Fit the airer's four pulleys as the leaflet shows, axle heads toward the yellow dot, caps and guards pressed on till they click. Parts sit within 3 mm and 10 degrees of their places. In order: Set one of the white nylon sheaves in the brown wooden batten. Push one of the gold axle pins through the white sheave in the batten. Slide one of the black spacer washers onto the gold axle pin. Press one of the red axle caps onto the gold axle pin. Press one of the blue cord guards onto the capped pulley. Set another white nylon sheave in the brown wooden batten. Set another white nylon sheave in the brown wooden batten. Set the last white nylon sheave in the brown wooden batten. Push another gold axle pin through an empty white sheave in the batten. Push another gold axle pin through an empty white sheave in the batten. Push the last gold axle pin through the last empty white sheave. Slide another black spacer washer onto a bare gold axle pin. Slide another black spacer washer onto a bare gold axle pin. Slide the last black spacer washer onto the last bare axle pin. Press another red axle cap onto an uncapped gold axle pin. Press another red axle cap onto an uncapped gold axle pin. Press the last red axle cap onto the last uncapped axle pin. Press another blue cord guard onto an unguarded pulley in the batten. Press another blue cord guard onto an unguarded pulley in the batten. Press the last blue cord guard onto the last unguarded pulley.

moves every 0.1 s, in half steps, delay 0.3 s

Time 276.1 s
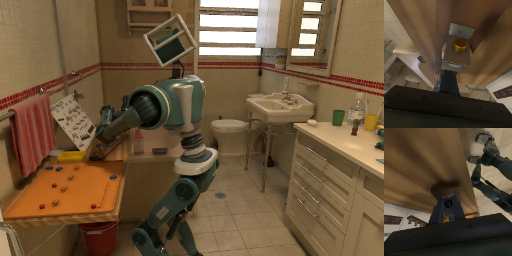C517 R390637667493581442599499487020e466589681 L387636653508580560401502511000e402603548

R500500492
hold
hold
hold
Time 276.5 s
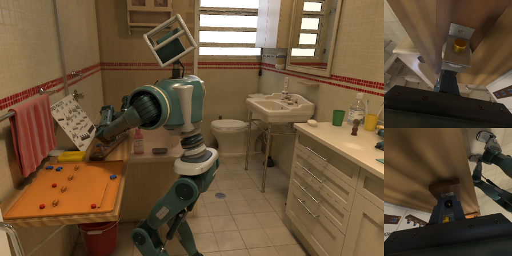C517 R390637664492581441599500486020e467590681 L386636653508580560401502511000e402603548

hold
R500500500500500500515 L499486496
R500498500500500500511 L499466490
R500486506 L498438486e475478487
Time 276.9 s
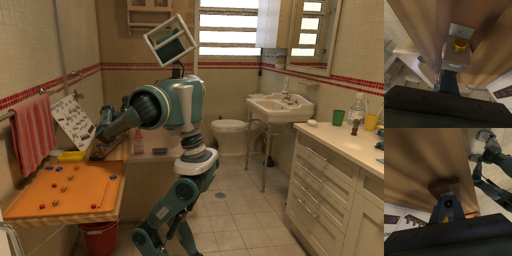C517 R390637663492580441599500486020e467590681 L386636653508580560401502511000e402603548

R502472511 L497420476499502501500
R503448506501498499500 L497428446496504501500
R502430496504494499503 L498448413496508501500
R504440483511484501500 L494462392496510501500
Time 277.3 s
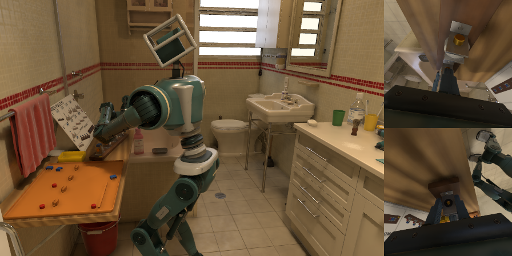C517 R390636664492580441599500486031e466590681 L386629651508580560401502511000e399600547

R508466476518476500500 L493466388494510500500
R510484472523472498500 L493470388494510500500
R507492469521470500500 L493474391494512500500
R507494469521470503500 L492470392494512500500
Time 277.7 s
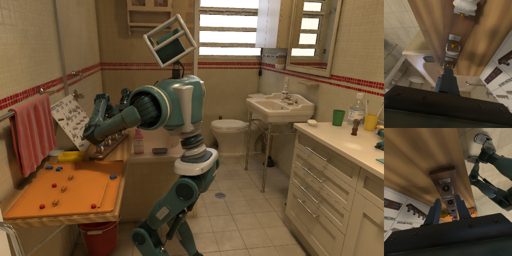C517 R390624663495583444600500491034e466585683 L386616635510581557401501516000e392599534

R507494469522472504500 L492464392493510501500
R509492471522472504500 L494466392493510501500
R507494469522472504500 L494470392493512501500
R507494469522472507500 L493468391494512500500
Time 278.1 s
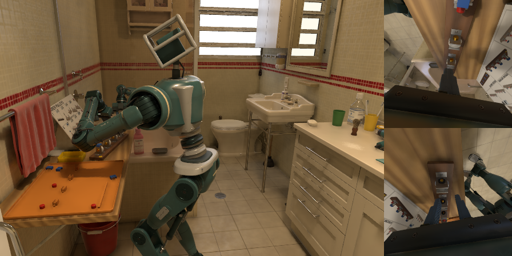C517 R392622657505591458599500513034e463582682 L384610611513583554403501523000e388599516

R509496468521470508500 L492462389494510500500
R510496469519470510500 L489462389493510501500e505462412
R509496471519472510500 L489466392493510501500e509450406
R506494471521472511500 L490466390494510503500e519456405
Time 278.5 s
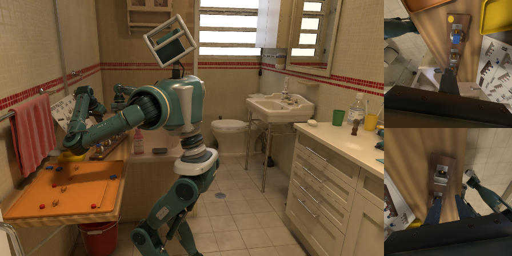C517 R394620651508597476594500533034e460580681 L383602588516586549405501530000e387596499

R507494469519472512500 L495468389496512501500e528450405
R507494469518472514500 L493470391494512500500e533452411
R507494469518472514500 L491470400494510500500
R507492469516472515500 L494474425496506501500
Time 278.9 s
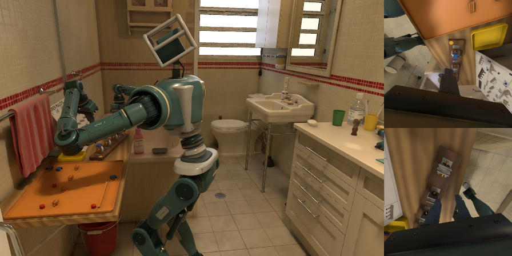C517 R396620644504600492585501552034e459578681 L381594565518588544407500537000e390587480

R509492471516472515500 L496484450496504501500e519476467
R507494472513472515500 L497492476
R504496472511474515500
R504498478508480512500
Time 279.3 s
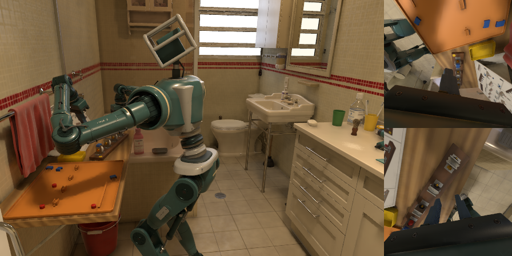C517 R397618638493600505572501569034e458577680 L380588545520589540410501543000e396579465

R502500485507488507500
R500500492504494504500
R500500497
hold
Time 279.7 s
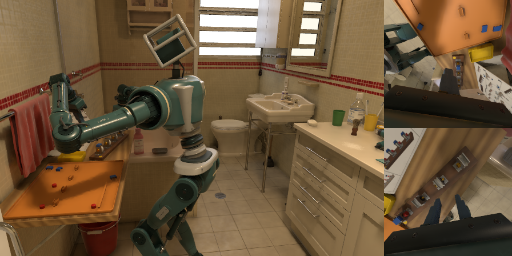C517 R399617632482598512558501581034e457577680 L379587541520590539410501544000e398577462

hold
B500500501
B500501510
B499501525
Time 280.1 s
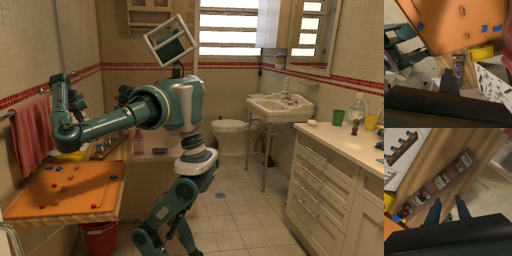C517 R399617631479597513556501583034e457577680 L379587541520590539410501544000e398577462

B499501542
B499501555
B499501564
B499501567
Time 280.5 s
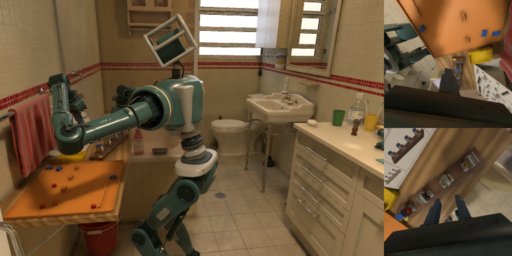C517 R395617626479597512552501586034e453577678 L381587536518590540408501539000e401577459

L501500499 B499501565
B499501557
B500501544
B500501527
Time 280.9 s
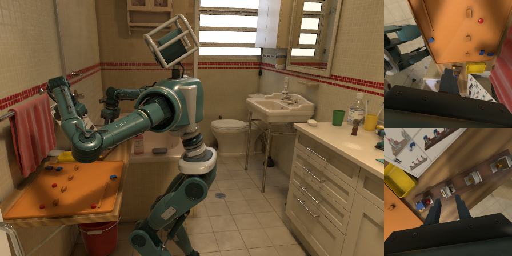C517 R385617607477597508535501594034e432577669 L387587515510590542402501521000e420577444

hold
hold
hold
hold
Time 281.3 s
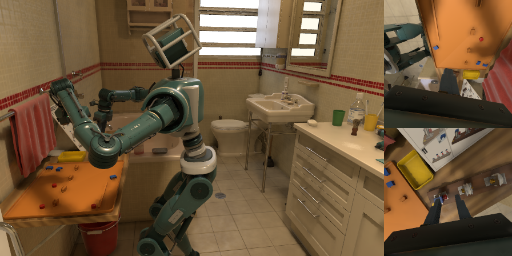C517 R380617594476597505524501597034e418577660 L393587503505590543400501510000e437577435

L500500500
hold
hold
R496502487500496503500
R493504471501490507500
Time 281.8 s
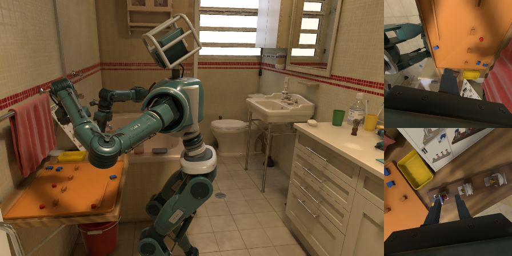C517 R380617594476597505524501597034e418577660 L393587503506590543401501510000e437577435

R489506448502480511500
R484510431502474517500
R482510420502470520500
R483512418500468521500
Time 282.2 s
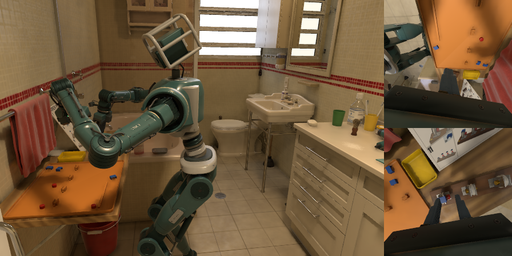C517 R379618590473596504519501598034e417577658 L393587503506590543401501510000e437577435

R483512416500468521500
R483512416497468521500
R480510415496468520500
R479510417495468521500
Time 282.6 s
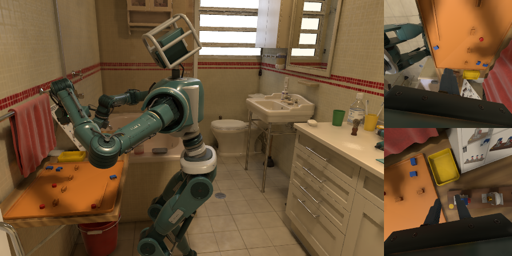C517 R375621574459591498496501600034e412579648 L393587503506590543401501510000e437577435

R479514414495468521500
R478516415493468519500
R479512414490468519500e493508463
R481510413490468519500
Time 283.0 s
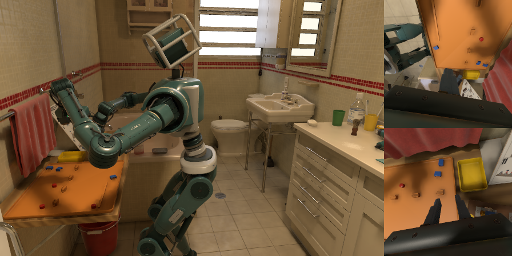C517 R371623556448584485473501596034e408581638 L393587503506590543401501510000e437577435

R481508413489468518500
R482510414489466518500
R480510418486466518500
R479512420485468516500
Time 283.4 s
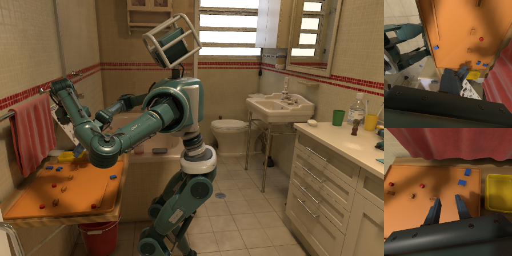C517 R366626537442575467451501587034e406583629 L393587503506590543401501510000e437577435

R476518417485470513500e502516458
R476524417485472513500e501514448
R474534432490482509500
R473542452494490505500
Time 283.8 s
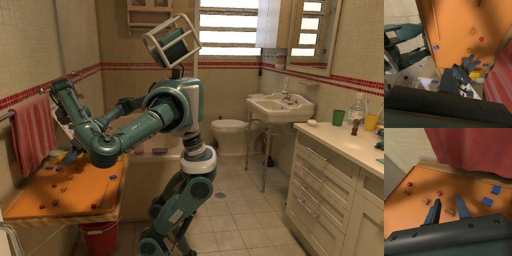C517 R361629519444564447432501573034e407587621 L393587504506590543401501510000e437577435

R479536471
R487524485
R492514494
R496508498
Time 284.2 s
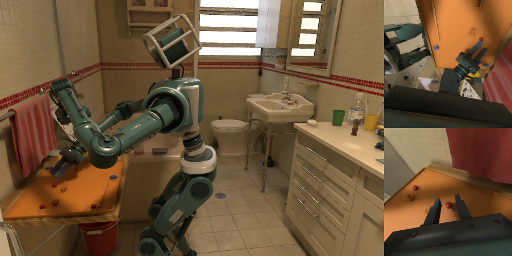C517 R356636506448557437423500564034e408591610 L393587503506590543401501510000e437577435

hold
hold
hold
hold
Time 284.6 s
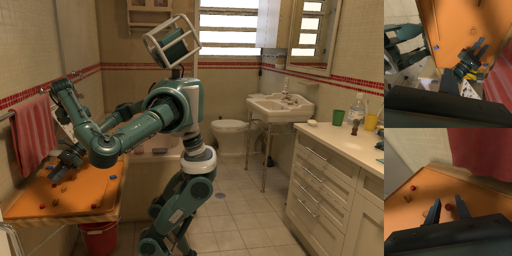C517 R355639504448557436423501564034e409592607 L393587503506590543401501510000e437577435

hold
R499500501
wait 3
R503510497
R506520495
R507526496
R506524497
R504514499
